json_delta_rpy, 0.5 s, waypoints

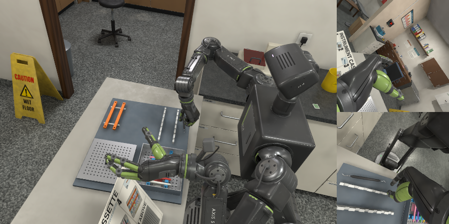R 334 -168 975, 37 -8 -93, -90 22 -38, 6, tips 15 32 124, 16 62 125, 6 44 74, -10 40 66, -21 39 59. L 470 303 1334, 83 -56 3, -56 -82 10, 96, tips 15 12 123, 21 -106 124, 4 -106 125, -13 -107 122, -28 -104 102. Base. Camera 355 696 1839, 5 -72 -69, -98 -15 9

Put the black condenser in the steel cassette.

{"right": {"position": {"x": -19.0, "y": -75.8, "z": -29.7}, "rotation": {"roll": -1.5, "pitch": -4.5, "yaw": 17.5}, "thumb": {"thumb_x": 0.1, "thumb_y": -0.3, "thumb_z": 0.5}, "index": {"index_x": -0.1, "index_y": 0.0, "index_z": 0.0}, "middle": {"middle_x": -0.1, "middle_y": 0.0, "middle_z": -0.6}, "ring": {"ring_x": -0.1, "ring_y": 0.0, "ring_z": 0.0}, "little": {"little_x": 0.2, "little_y": -0.1, "little_z": 0.1}}, "left": {"position": {"x": -0.5, "y": -1.4, "z": 0.5}, "rotation": {"roll": 0.0, "pitch": -0.1, "yaw": 0.0}}, "base": {"forward": 0.1, "left": 0.0, "turn_left": 0.0}}
